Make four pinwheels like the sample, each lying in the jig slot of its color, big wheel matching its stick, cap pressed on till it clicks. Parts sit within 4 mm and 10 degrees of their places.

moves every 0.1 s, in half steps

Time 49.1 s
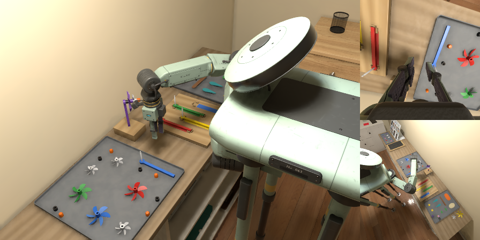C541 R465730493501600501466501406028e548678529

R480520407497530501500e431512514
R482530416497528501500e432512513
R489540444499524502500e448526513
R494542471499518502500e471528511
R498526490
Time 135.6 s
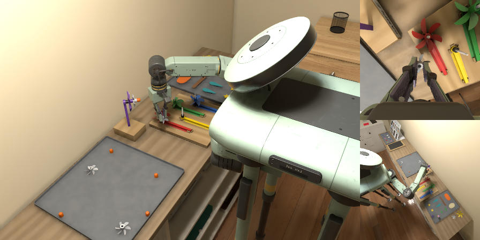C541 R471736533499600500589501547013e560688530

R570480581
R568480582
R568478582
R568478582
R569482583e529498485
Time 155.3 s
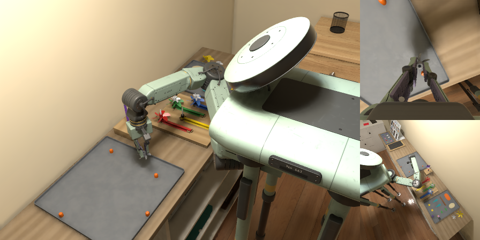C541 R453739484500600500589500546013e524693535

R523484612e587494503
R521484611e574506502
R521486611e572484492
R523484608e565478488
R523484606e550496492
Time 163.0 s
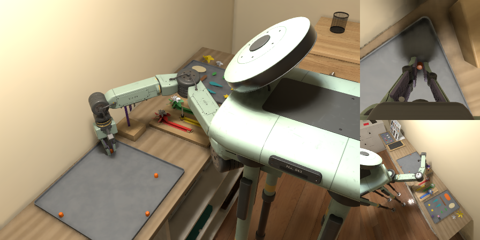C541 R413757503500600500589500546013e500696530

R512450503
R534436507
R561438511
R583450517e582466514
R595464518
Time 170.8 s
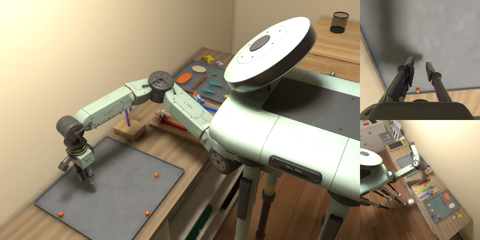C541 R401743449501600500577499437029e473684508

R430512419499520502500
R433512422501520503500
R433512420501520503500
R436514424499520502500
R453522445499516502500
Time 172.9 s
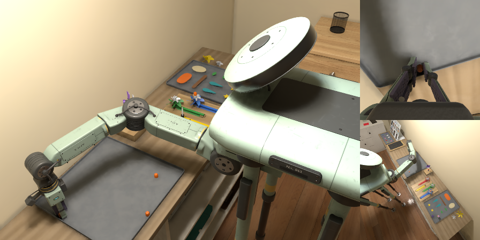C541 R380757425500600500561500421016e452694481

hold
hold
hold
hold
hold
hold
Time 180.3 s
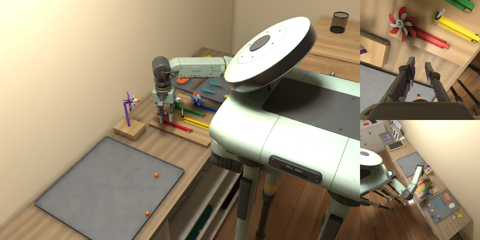C541 R474734520500600501599500488024e563688529

R480516391498460499500
R481514390498460499500
R483514390497462501500
R482514392497462501500e438490511
R481516394498462499500e421498514
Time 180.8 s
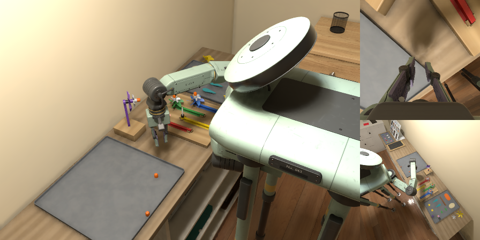C541 R469738491500600501597500525024e548686532

R479516393498462499500e404506512
R480516391498460499500
R482514392497460501500
R482514392497462501500
R482514392498462499500
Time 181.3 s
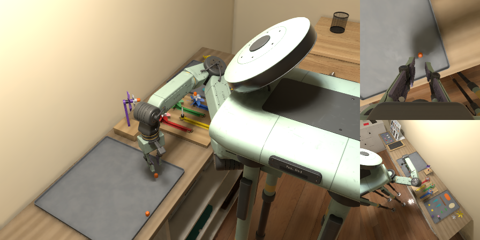C541 R464742462500600501582500558024e520685532

R480514391498460499500
R480514391499460502500e373500456
R480512396497464501500e378508450
R485514405489470490500e396518449
R487514419483476479500e417534461
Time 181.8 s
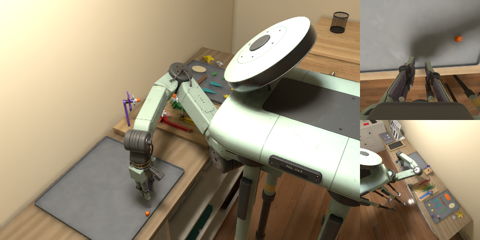C541 R459745433503600499557499582024e487684520

R493514439475488464500
R496516456469496453500
R497518474471500458500
R500516487479500468500
R501508494490500484500
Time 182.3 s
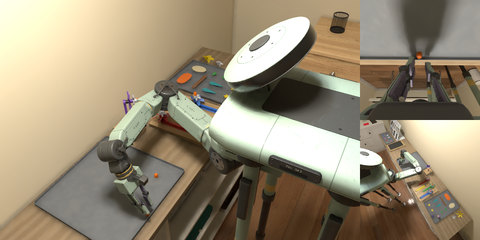C541 R458750423538590478552500585024e476702517

hold
hold
hold
R500516500
R500530500
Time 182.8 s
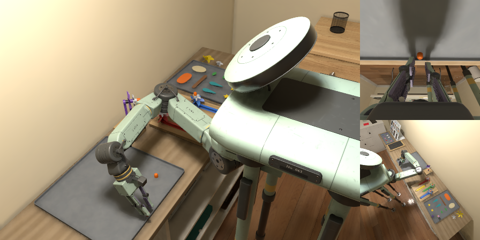C541 R458752422539589476552500585024e476704517

R500530500
R499520502
R499512502
hold
hold
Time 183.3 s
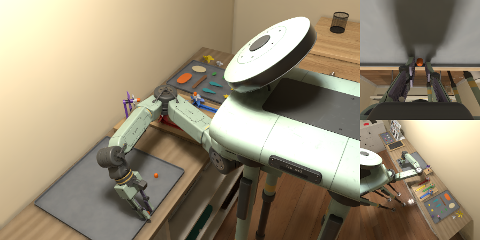C541 R458756423539589476552500585024e476706517

R500500500500500500476
hold
hold
hold
hold
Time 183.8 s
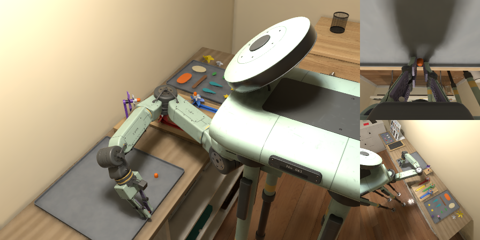C541 R458756423539589476552500585015e476706517

hold
hold
hold
R491496505
R482496509
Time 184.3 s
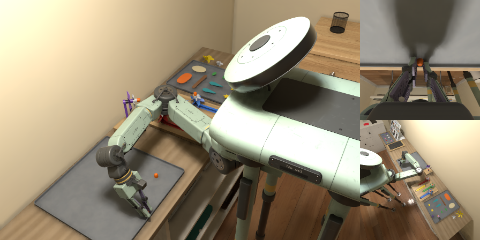C541 R457756423539589476552500585015e476706517

R479500512
R481504513
hold
R496500503
R500500500
hold
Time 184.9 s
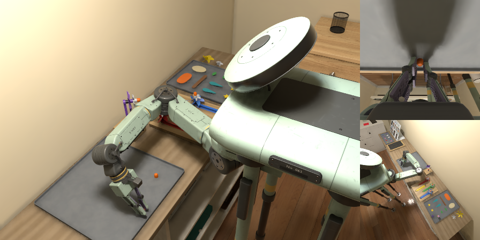C541 R454756425539589476552500585015e476707518

R500500500500500500514
R500500500500500500513
hold
hold
hold
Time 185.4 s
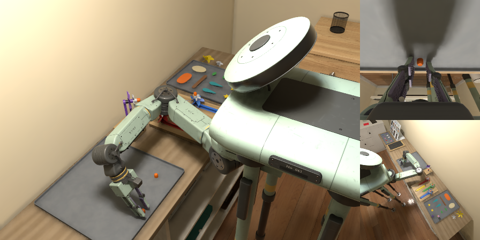C541 R454756425539589476552500585028e476707518

hold
R500498500
R500488500503500504500
R501478498507500510500
R501480498512500521500
R500488500520500533500e508434493
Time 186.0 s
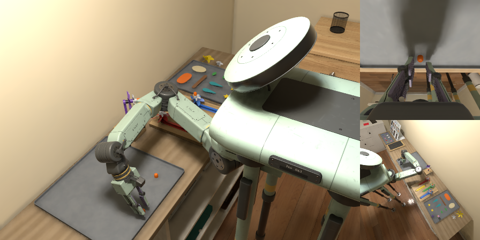C541 R454752425528594483552500585028e476701517

R500492500523500540500
R501494498524500538500
R500496500519500531500
R500496500512500521500
R500498500506500511500
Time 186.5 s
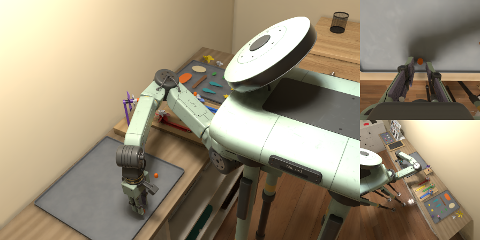C541 R454751425501600500552500585028e477685513

hold
hold
R502512501
R504526502
R502532501
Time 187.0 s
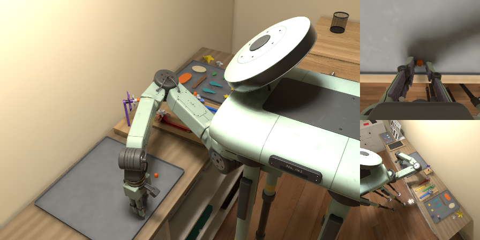C541 R454755425500600500552500585028e477686512

R500526500
R500516500
hold
hold
R500498500500500500472
hold
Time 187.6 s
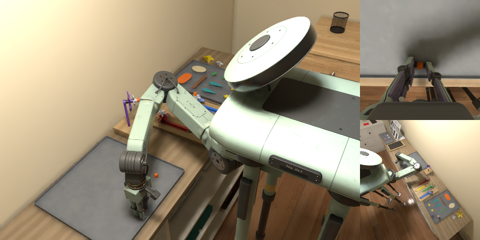C541 R454757425500600500552500585028e476687513

R500500500
hold
hold
hold
hold
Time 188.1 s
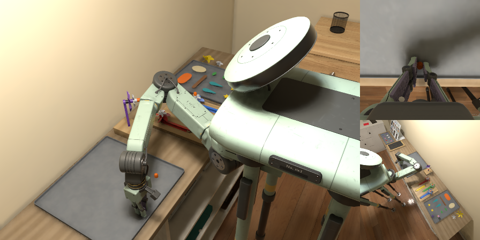C541 R454757425500600500552500585014e476687513

hold
hold
hold
R502482514
R503464532
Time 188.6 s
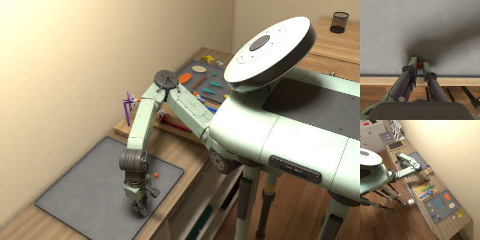C541 R454755427500600500552500585013e477687513

R506460562
R508468587
R511474600
R512478607
R512482607
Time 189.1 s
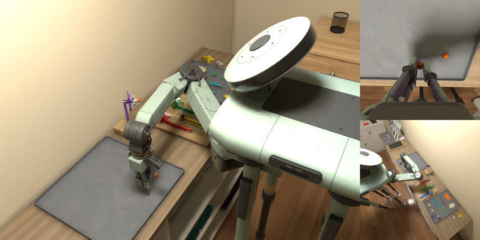C541 R457747452500600499552501585013e501689528

R510482606
R510482606
R511484604
R509484608
R510484606e589496504
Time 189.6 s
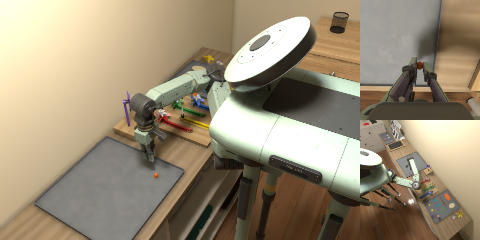C541 R460742481500600499552501585013e527697536

R510484606e588474495
R511482604
R510482606e561488491
R508484605e559476488
R509484604e544486490
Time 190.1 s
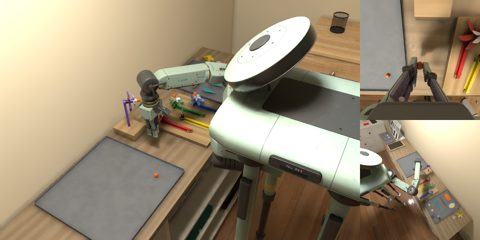C541 R463737509500600499552501585013e547692534

R509484604e536502495
R510486606
R510486606
R510490602e514488493
R510492602e511472490
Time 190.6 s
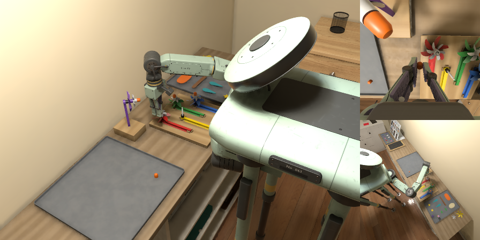C541 R466734538500600499552501585013e553692533

R507500580e504486495
R505508555e500500500
R503510528
R500502509
hold
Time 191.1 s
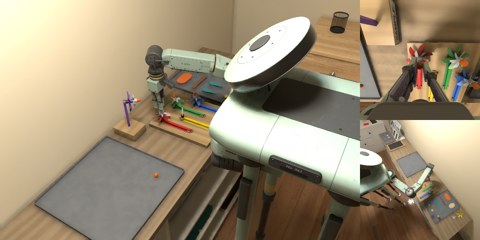C541 R467735548500600500552500585013e554691533

hold
R498508499
R496516498
R496518498
R498516499
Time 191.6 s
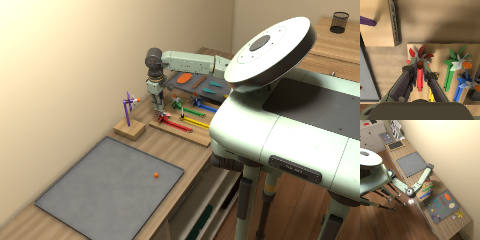C541 R466738548500600500552500585013e554692533

R500516500
R502514501
R500510500
hold
hold
hold
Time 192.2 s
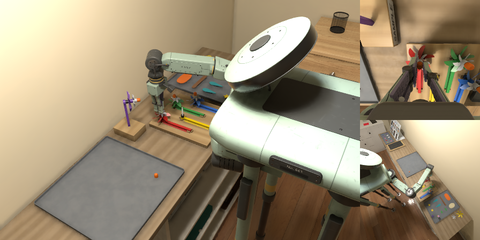C541 R466739548500600500552500585013e554693533

R500506500499500502515
R499502502
hold
hold
hold
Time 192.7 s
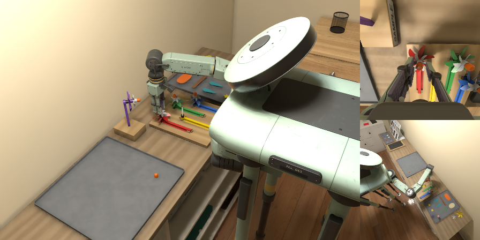C541 R466739548500600500552500585028e554693533

hold
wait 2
R500474500500508500500
R501448507500518500500
R505440537501526498500
R506452571501530498500
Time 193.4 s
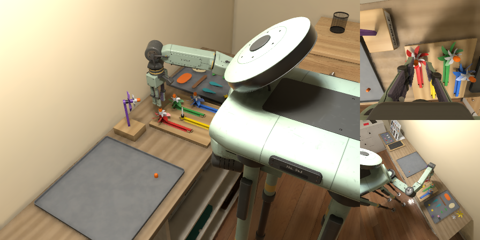C541 R467729554500600500564500577028e553689532

R509474595500532500500
R511494604500532500500
R512506607500532500500
R510508611502534501500
R510510606503534499500
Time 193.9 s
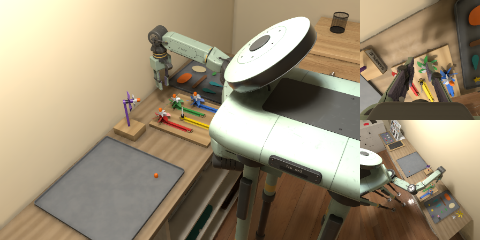C541 R470728582500600499584501553028e544688534

R511510604503532499500
R507520580503524499500
R506526554503518499500
R503520528504510500500
hold
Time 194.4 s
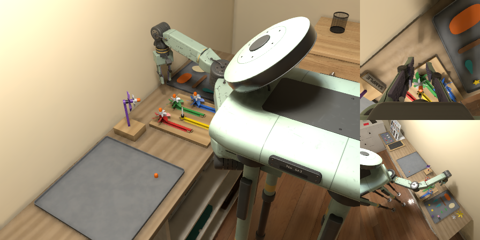C541 R471732597500600500592500538028e533691535

hold
hold
R500500500500500500500
B500498500
B500494500
B500490500
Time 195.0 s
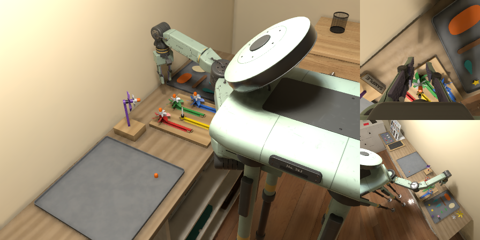C541 R472732598500600500592500538028e534691536

B500487500
B500483500
B500479500
B500476500
B500473500
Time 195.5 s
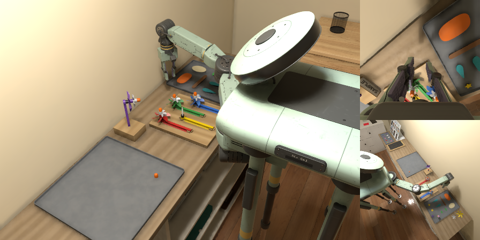C541 R477732607500600500592500538028e540691544

B500470500
B500467500
B500464500
B500461500
B501460501
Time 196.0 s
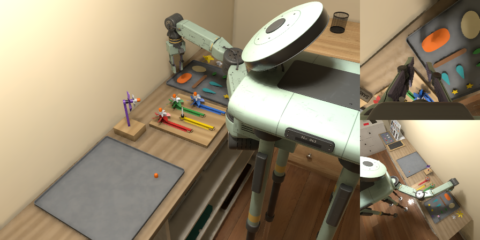C541 R487732622500600500592500538028e550691560

B501459501
B500457500
B500457500
B500456500
B500456500
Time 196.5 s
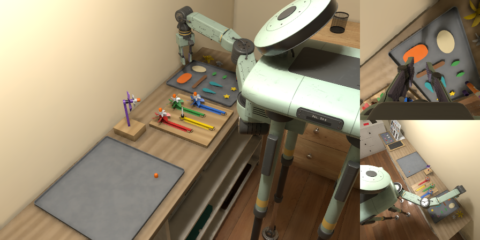C541 R499732642500600500592500538028e562691580

B500455500
B500456500
B500456500
B500458500
B500460500
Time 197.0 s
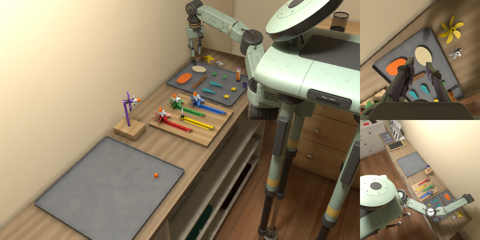C541 R512732662500600500592500538028e575691600

B500461501
B501464500
B501466500
B500468500
B500471500
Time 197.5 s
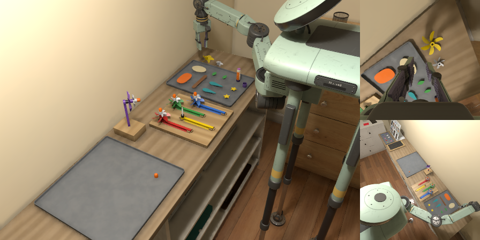C541 R522733678500600500592500538028e585691616

B500474500
B500478500
B500482500
B500485500
B500489500
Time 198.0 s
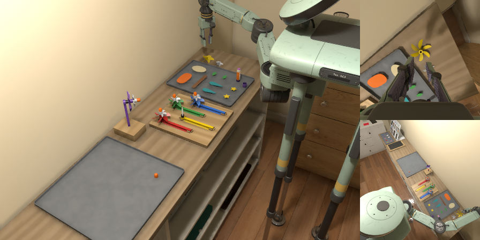C541 R528732688500600500592500538028e591691626

B500493500
hold
hold
hold
hold
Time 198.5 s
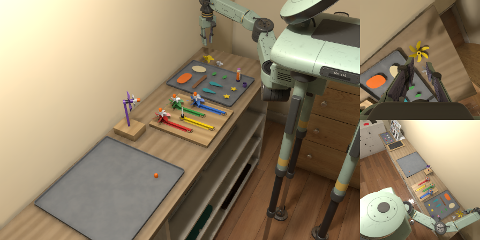C541 R529732689500600500592500538028e592691627

hold
R496520503
R494542504
R494566504
R496576503
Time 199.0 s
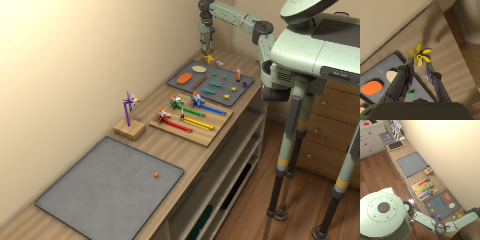C541 R528743690500600500592500538028e592695628

R499574502
R500562500
R500544500
R498530499
R500516500
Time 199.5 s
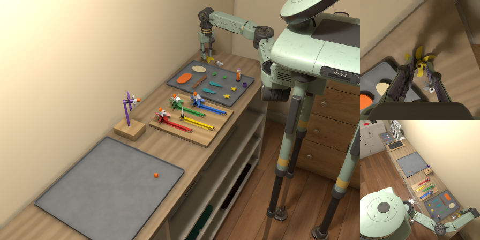C541 R528756690500600500592500538028e594702629

hold
hold
R500498500500500500472
hold
hold
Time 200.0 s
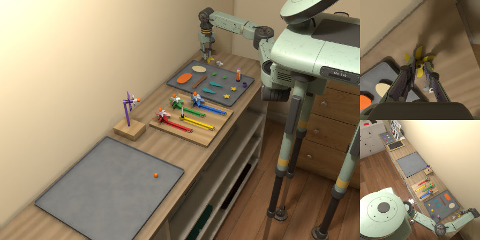C541 R528756690500600500592500538017e595702629

hold
hold
hold
hold
hold
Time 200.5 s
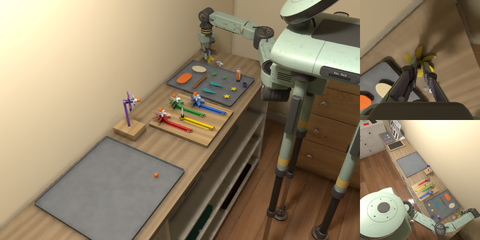C541 R528756690500600500592500538013e595702629

hold
hold
R500474500
R499446497
R496420485
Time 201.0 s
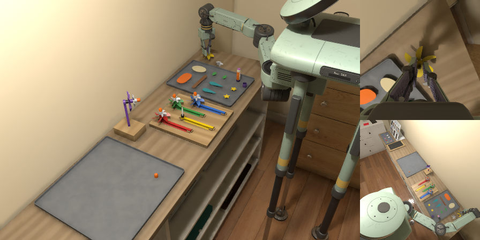C541 R528748689500600500592500538013e594700629

R492408470
R487410452
R484424435
R479442417
R478464406
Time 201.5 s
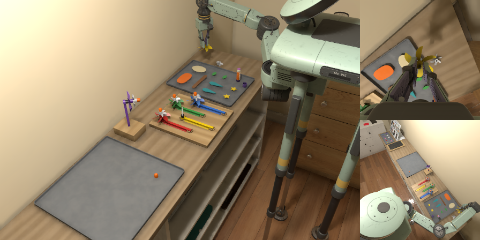C541 R523728672500600501592500538013e598688626

R474480400
R473492397
R473500397
R473502397
R472504394
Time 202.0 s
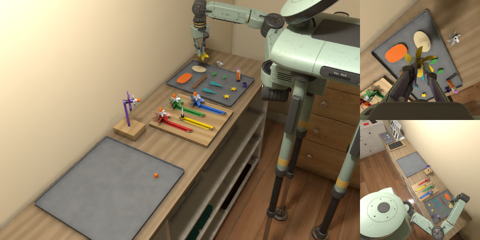C541 R516726645500600501592499538013e602685624

R471504392
R472504394
R472504394
R473504397e476482495
R473504397
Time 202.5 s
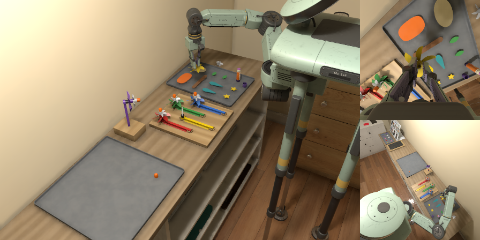C541 R509727616500600501592499538013e599681623

R470504393
R472504394
R473502397e447510504
R472502394e438514504
R472504394
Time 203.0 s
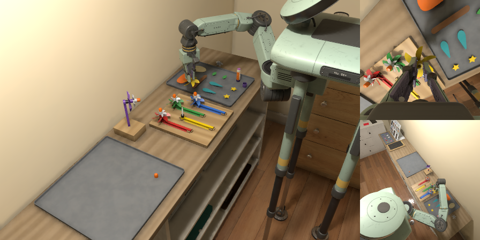C541 R501728588500600500592500538013e585680623

R473502397
R473504397e423510490
R474506395e416514487
R471508396
R474510404e422502473
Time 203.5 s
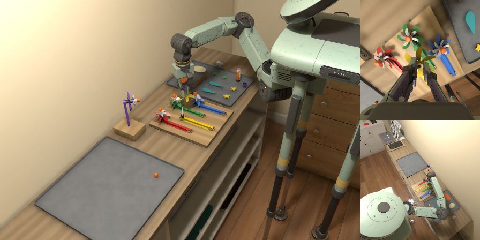C541 R494729560501600501592499538013e564679618

R481516423e431526483
R487518448e450528490
R492512474e477510493
Re495500497
hold
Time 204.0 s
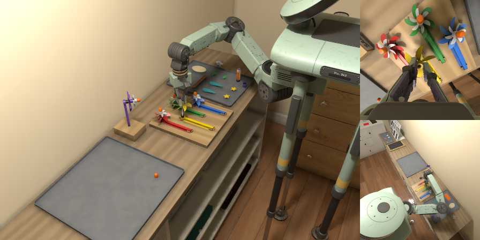C541 R492732550500600500592500538013e553682615

hold
R500512500
R498524499
R498530499
R500532500
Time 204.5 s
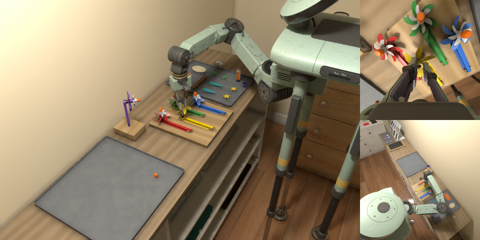C541 R491737550500600500592500538013e553684616

R500538500
R500542500
R501534498
R500522500
R500510500
